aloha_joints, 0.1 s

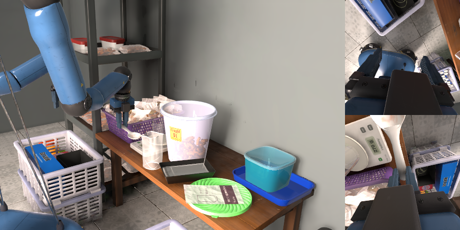R joints 12 13 88 4 -97 128, 525 -292 547, 8 6 -100, -65 76 -1, 18. L joints -39 23 91 0 -114 39, 453 -85 642, 0 0 -100, 0 -100 0, 94. Torso joints 427. Camera -823 -708 1082, 93 14 -33, 15 -99 2
[-0.679, 0.396, 1.592, 0.000, -1.988, 0.679, 1.00, 0.204, 0.227, 1.534, 0.071, -1.695, 2.235, 0.19, 0.427]

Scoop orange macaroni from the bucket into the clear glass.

[-0.679, 0.396, 1.592, 0.000, -1.988, 0.679, 1.00, 0.249, 0.248, 1.656, 0.140, -1.788, 2.297, 0.00, 0.427]
